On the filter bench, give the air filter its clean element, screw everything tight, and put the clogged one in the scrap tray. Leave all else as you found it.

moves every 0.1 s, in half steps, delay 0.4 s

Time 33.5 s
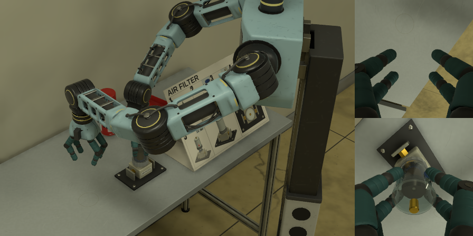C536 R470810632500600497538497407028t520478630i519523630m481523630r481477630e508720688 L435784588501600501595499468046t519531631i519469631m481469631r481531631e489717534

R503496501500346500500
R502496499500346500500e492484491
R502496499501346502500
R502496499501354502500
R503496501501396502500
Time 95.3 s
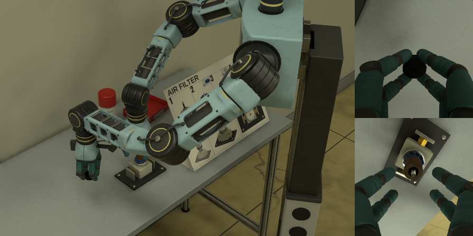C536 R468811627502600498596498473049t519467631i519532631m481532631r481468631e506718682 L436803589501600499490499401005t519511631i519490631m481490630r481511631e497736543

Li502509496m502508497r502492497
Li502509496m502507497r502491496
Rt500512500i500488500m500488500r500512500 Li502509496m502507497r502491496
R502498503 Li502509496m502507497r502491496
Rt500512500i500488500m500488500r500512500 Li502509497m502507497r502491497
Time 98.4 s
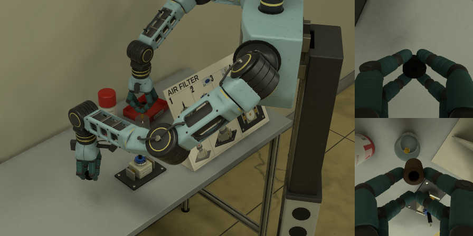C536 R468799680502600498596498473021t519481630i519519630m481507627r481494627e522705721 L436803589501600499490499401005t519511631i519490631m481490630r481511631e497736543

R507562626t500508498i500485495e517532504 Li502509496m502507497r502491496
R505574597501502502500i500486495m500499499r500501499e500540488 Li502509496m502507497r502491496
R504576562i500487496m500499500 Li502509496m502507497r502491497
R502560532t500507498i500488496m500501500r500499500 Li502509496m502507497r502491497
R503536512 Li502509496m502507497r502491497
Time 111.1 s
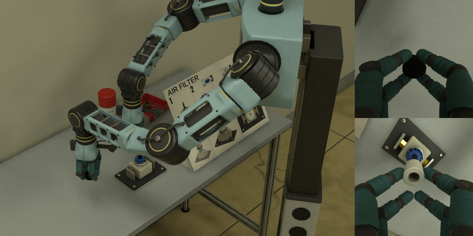C536 R466800633498600498491498400021t519481631i519519631m481508627r481492627e507716690 L436803589501600499490499401005t519511631i519490631m481490630r481511631e497736543

R501546502i499488496 Li503509496m503507497r503491496
R503542501i499488496 Li503509496m503507497r503491496
R501534502i498488496 Li503509496m503507497r503492497
R502522503i498488496 Li503509496m503507497r503492497
Ri498488496 Li503509496m503507497r503492497
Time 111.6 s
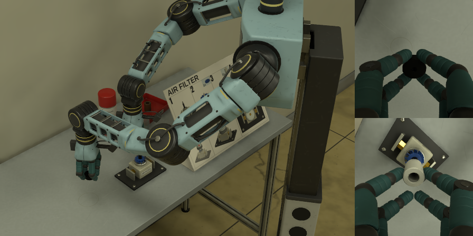C536 R466808633499600498491498400021t519481631i519519631m481508627r481492627e507720686 L436803589501600499490499401005t519511631i519490631m481490630r481511631e497736543

Ri498488496 Li503509496m503507497r503491496
R501500502i498488496 Li503509496m503507497r503491496
Rt500506498i498489496 Li503509496m503507497r503491496
Ri498489496 Li503509496m503507497r503492496
Rt500503499i499494498 Li503509496m503507497r503492497
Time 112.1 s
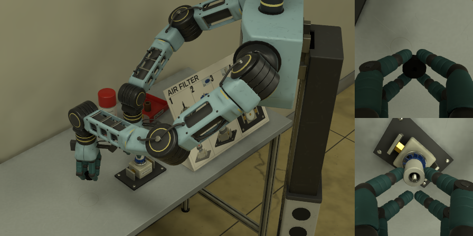C536 R466813633499600498491498400021t519482631i519519631m481508627r481492627e508722684 L436803588501600499490499401005t519511631i519490631m481490630r481511631e497736543

Rt500500501i500499500 Li503509496m503507497r503492497
Rt500498500i500502500m500502500r500498500 Li503509496m503507497r503491497
Rt500496500i500504500m500505500r500495500 Li503509497m503507497r503491497
R501484502500498500500t500489500i500510500m500515502r500485502 Li503509497m503507497r503491497
R501458502t500479500i500522499m500527503r500473503 Li503509496m503507497r503491496
R498434508500492500500t500483500i500517500m500525503r500475503 L511496510i503509496m503507497r503491496
R492420521500482500500i500511500m500519502r500481502 L525494524i503509496m503507497r503491496
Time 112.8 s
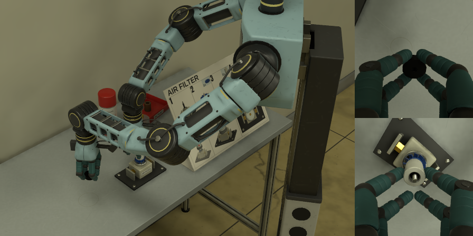C536 R466813633499600498491498400024t519480631i519521631m481509627r481491627e508722684 L436803589501600499490499401005t519511631i519490631m481490630r481511631e497736543

R480428546500454500500m500510501e493452540 L544490550i503509496m503507497r503492497
R462448579500418500500 L564488578i503509496m503507497r503492497
R460472608502388499500m500503500r500497500 L578486600i503509496m503507497r503492497
R473488629502368499500 L588488612i503509496m503507497r503491496
R499498640500360500500 L593488616t499494498i503510496m503509497r503490496
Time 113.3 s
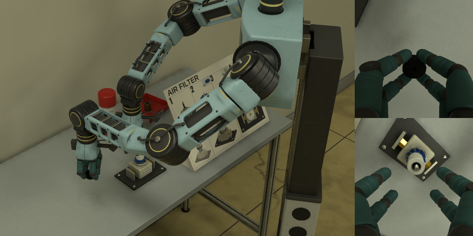C536 R465803635498600498497498400062t519461631i519539631m481536631r481464631e507716690 L438803591501600498490499401005t519511631i519490631m481490630r481511631e498737543

R526498645500356500500e544474595 L597490618t499495498i503509496m503507497r503491496
R545504645500356500500 L596498614502500499500i503510496m503508497r503491496
R556510640502360499500 L594506606i503509497m503507497r503492497
R552524619502380499500 L579516587i503509497m503507497r503492497
R539540584502414499500 L558530561i503509496m503507497r503492497
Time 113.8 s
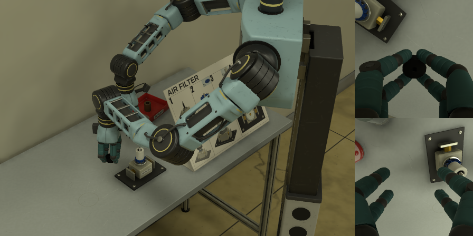C536 R458798658500600497572498431063t519460631i519540631m481540631r481460631e512710706 L454800611501600498490498401005t519511631i519490631m481490630r481511631e500741551

R524542549502448499500 L536532534i503509496m503507497r503492497
R511528521502474499500 L516522514i503510496m503508497r503491497
Lt499494498i503511495m503509496r503490496
Lt499495498i503509496m503507497r503491497
Li503509496m503507497r503492496
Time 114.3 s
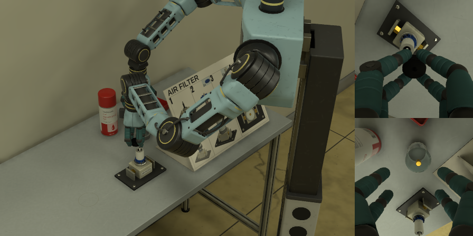C536 R467803682502600499600498508063t519460631i519540631m481540631r481460631e522709719 L470803630501600498490498401005t519511631i519490631m481490630r481511631e504744562

Li503509496m503507497r503491496
Li503509496m503507497r503491496
Li503509496m503507497r503492497
Li503509496m503507497r503492497
R501498494 L501498494i503509496m503507497r503492497
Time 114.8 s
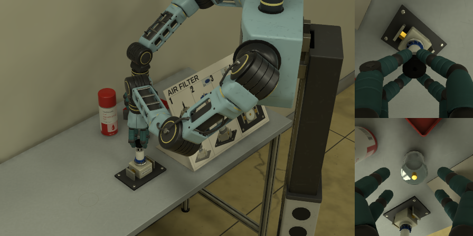C536 R467806683503600499599497515063t519460631i519540631m481540631r481460631e523710720 L471805632501600499490499401005t519511631i519490631m481490630r481511631e505744562

Li503509496m503507497r503492497
Li503509496m503507497r503491497
Li503509496m503507497r503491497
Li503509496m503507497r503491496
L501500497i503509496m503507497r503491496
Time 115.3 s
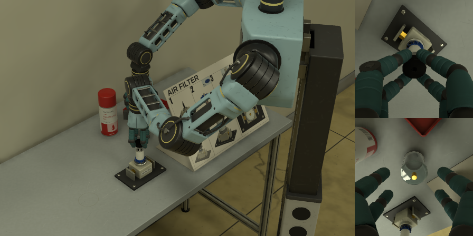C536 R467806683503600499599497515063t519460631i519540631m481540631r481460631e522710719 L471805631501600499490499401005t519511631i519490631m481490630r481511631e505744562

Li503509496m503507497r503491496
L501508497i503509496m503507497r503492496
L501516497i503509496m503507497r503492497
L501524497i503509496m503507497r503492497
L502524499i503509496m503507497r503492497
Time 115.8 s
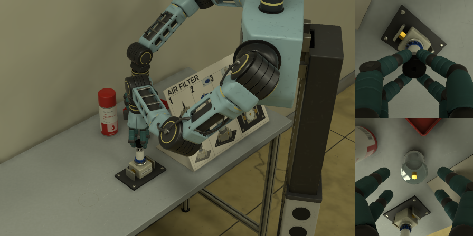C536 R467806683503600499599497515063t519460631i519540631m481540631r481460631e522710719 L471805631501600499490499401005t519511631i519490631m481490630r481511631e505744562

L503516498i503509496m503507497r503491497
Li503509497m503507497r503491497
Li503509497m503507497r503491497
Li503510496m503509497r503490496
Lt499494497i503512495m503510496r503489495
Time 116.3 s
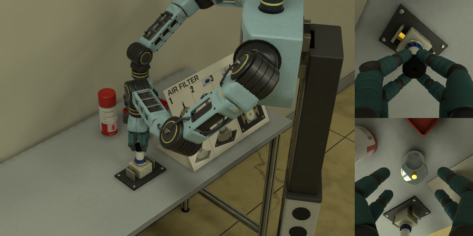C536 R467806683503600499599497515063t519460631i519540631m481540631r481460631e522710719 L471810631501600499490499401004t519511631i519490631m481490630r481511631e505745563

Lt499493497i503513494m503511495r503488495
L501502497500526500500i503513494m503511495r503488495
L501502497500574500500i503513494m503511495r503488495
L501502497500616500500i503512495m503511496r503488495
L501502497500642500500i503512495m503511496r503488495
L501502497500652500500i503512495m503511496r503488495
L501502497500654500500i503512495m503511495r503488495
